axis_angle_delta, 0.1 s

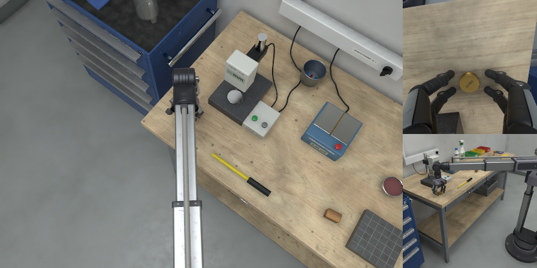R 677 -754 917, 0 0 -100, 100 -10 0, 55, tips 18 -36 147, 18 36 146, -18 36 146, -18 -36 146. Camera 304 -351 2097, 22 -29 -93, -79 -61 0

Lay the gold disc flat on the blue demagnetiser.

gripper: 5.0; thumb: 0.0 0.6 0.0; index: 0.0 -0.5 0.0; middle: 0.0 -0.5 0.0; ring: 0.0 0.5 0.0
